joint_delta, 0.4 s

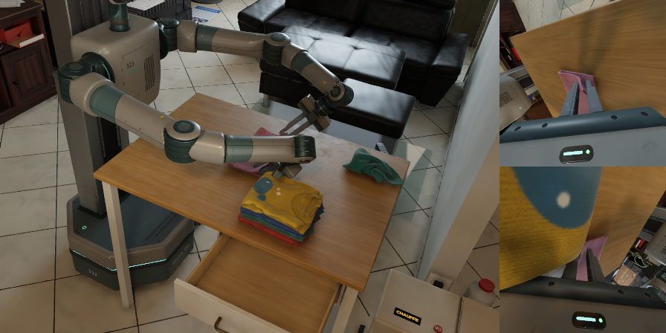R joints 87 12 -89 47 -54 107 -42, 638 -47 794, -60 31 -73, -77 1 64, 18. L joints 91 23 -99 53 -53 110 -53, 631 187 793, -62 -21 -76, 78 -1 -63, 18. Torso joints 510. Base. Camera 1074 -1150 1728, -31 72 -62, 89 45 7

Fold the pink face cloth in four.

R534538505591468439521500 L536522509536464454493500 B500500500
